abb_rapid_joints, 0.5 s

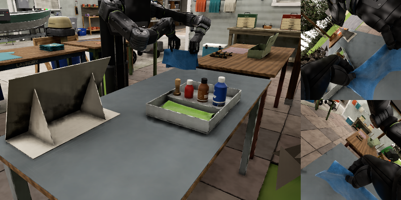R joints 61 16 -79 119 61 -67 9, 318 119 999, 0 2 -100, 1 100 2, 2, tips 14 35 103, 18 49 105, 3 49 105, -11 45 103, -23 47 92. L joints 68 49 -74 103 102 -63 -46, 470 113 1004, 0 -2 -100, 3 100 -2, 0, tips 16 -40 102, 19 -52 107, 5 -48 105, -11 -42 102, -23 -44 92. Torso joints 793. Base. Camera 1089 -1217 1260, -54 76 -37, 81 58 0
T_ROB_R: MoveAbsJ [61.3,16.0,-79.4,119.5,60.7,-67.1,8.5], vmax, fine, tool0;
T_ROB_R: g_MoveTo 1.8;
T_ROB_R: Set_thumb [14.1,34.8,102.5];
T_ROB_R: Set_index [18.0,49.5,104.8];
T_ROB_R: Set_middle [3.4,48.8,104.7];
T_ROB_R: Set_ring [-10.7,45.0,102.6];
T_ROB_R: Set_little [-22.7,46.6,92.0];
T_ROB_L: MoveAbsJ [68.1,49.1,-74.4,103.1,101.9,-63.1,-45.7], vmax, fine, tool0;
T_ROB_L: g_MoveTo 0.0;
T_ROB_L: Set_thumb [16.2,-40.4,101.5];
T_ROB_L: Set_index [19.2,-52.3,106.7];
T_ROB_L: Set_middle [5.0,-48.4,105.4];
T_ROB_L: Set_ring [-10.8,-42.1,102.5];
T_ROB_L: Set_little [-23.3,-43.6,92.1];
Set_torso [793.3];
Set_base [0.0,0.0,0.0];

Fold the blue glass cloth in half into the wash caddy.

T_ROB_R: MoveAbsJ [61.5,16.1,-79.5,119.6,60.8,-67.1,8.6], vmax, fine, tool0;
T_ROB_R: g_MoveTo 0.4;
T_ROB_R: Set_thumb [14.9,46.7,97.5];
T_ROB_R: Set_index [17.3,40.6,101.7];
T_ROB_R: Set_middle [3.6,45.7,103.5];
T_ROB_R: Set_ring [-10.7,45.5,102.5];
T_ROB_R: Set_little [-22.6,47.4,92.0];
T_ROB_L: MoveAbsJ [68.0,49.2,-74.4,103.2,101.9,-63.1,-45.7], vmax, fine, tool0;
T_ROB_L: Set_thumb [18.7,-71.2,79.3];
T_ROB_L: Set_index [15.7,-24.3,93.3];
T_ROB_L: Set_middle [4.5,-36.2,99.1];
T_ROB_L: Set_ring [-10.7,-42.7,101.6];
T_ROB_L: Set_little [-23.3,-43.5,92.1];
Set_base [-0.1,0.2,0.0];
